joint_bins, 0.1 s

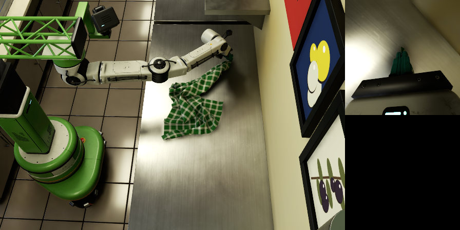R joints -1 83 -84 39 -108 57 -12, 1045 321 929, 49 22 -84, 74 -61 27, 3. Torso joints 382. Camera 871 -966 2339, -7 54 -84, 100 6 -5

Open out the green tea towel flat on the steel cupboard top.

128 128 128 128 128 128 128 16 128
